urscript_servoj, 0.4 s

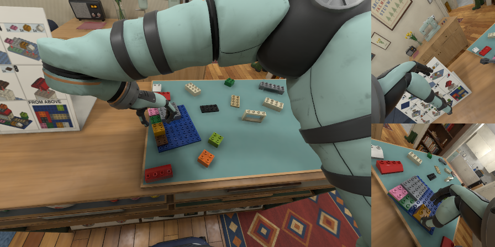R joints 137 22 -96 84 -128 141 -76, 498 17 67, 2 -2 -100, 23 -97 2, 44, tips 13 11 104, 18 68 105, 4 67 105. L joints 131 84 -55 96 145 -135 94, 504 278 332, 0 0 -100, -100 0 0, 81, tips 13 10 103, 18 -89 104, 3 -90 105. Torso joints 107. Base. Head -9 32. Camera 250 -12 347, 63 -13 -77, -14 -99 5
servoj([2.3909, 0.3869, -1.6754, 1.4582, -2.2362, 2.4646, -1.3285]) # right
rq_move(115) # right
set_thumb([0.013, 0.011, 0.104]) # right
set_index([0.018, 0.068, 0.105]) # right
set_middle([0.004, 0.067, 0.105]) # right
servoj([2.2851, 1.4678, -0.9567, 1.6718, 2.5282, -2.3580, 1.6373]) # left
rq_move(0) # left
set_thumb([0.013, 0.010, 0.103]) # left
set_index([0.018, -0.089, 0.104]) # left
set_middle([0.003, -0.090, 0.105]) # left
set_torso([0.107])
set_base([0.000, 0.000, 0.0000])
set_head([-0.1490, 0.5511])

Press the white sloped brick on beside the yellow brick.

servoj([2.4340, 0.4540, -1.6856, 1.4944, -2.2370, 2.4652, -1.4023]) # right
rq_move(113) # right
servoj([2.2951, 1.4660, -0.9599, 1.6680, 2.5341, -2.3652, 1.6419]) # left
set_torso([0.105])
set_base([0.000, 0.000, 0.0004])
